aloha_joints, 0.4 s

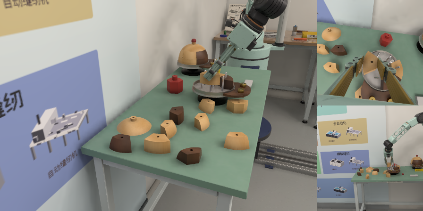R joints 8 44 87 -39 62 122, 828 -309 155, -17 -54 -82, -95 30 0, 52. Torso joints 41. Base. Camera 1923 -397 512, -90 -12 -43, -12 99 -2
[0.147, 0.762, 1.523, -0.686, 1.080, 2.133, 0.30, 0.041, 0.000, 0.000, 0.000]

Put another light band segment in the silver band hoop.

[0.149, 0.797, 1.545, -0.708, 1.032, 2.172, 0.24, 0.041, 0.000, 0.000, 0.000]
